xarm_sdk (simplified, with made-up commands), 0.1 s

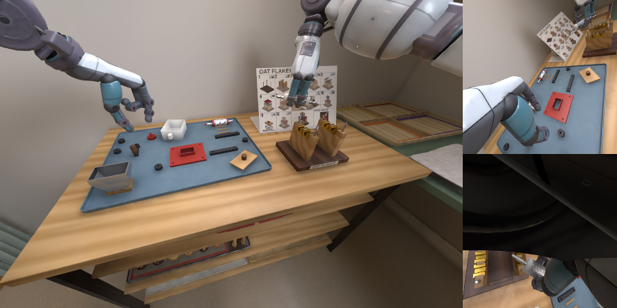R 776 -296 219, 26 -12 -96, -80 53 -28, 28, tips 22 35 153, 30 83 155, 6 84 155. L 687 208 203, 0 0 -100, -86 50 0, 25, tips 21 -27 153, 22 -89 155, 9 -54 93. Camera 263 -9 399, 78 -8 -62, -11 -99 0
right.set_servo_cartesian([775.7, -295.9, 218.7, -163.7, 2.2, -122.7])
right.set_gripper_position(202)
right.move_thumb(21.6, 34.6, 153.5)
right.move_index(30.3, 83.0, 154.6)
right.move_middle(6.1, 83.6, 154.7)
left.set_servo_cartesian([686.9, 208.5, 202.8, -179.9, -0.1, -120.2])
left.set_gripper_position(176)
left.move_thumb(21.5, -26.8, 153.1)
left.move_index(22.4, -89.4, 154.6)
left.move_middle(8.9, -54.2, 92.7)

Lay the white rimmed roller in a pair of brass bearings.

right.set_servo_cartesian([766.8, -311.7, 220.9, -161.5, 2.1, -117.1])
right.set_gripper_position(97)
right.move_thumb(24.7, 69.4, 141.2)
right.move_index(29.8, 60.2, 147.3)
right.move_middle(6.1, 71.3, 150.3)
left.set_servo_cartesian([687.4, 208.6, 204.7, -179.8, -0.1, -120.2])
left.set_gripper_position(175)
left.move_thumb(21.6, -26.5, 153.1)
left.move_index(21.6, -89.0, 154.3)
left.move_middle(8.9, -54.3, 92.8)
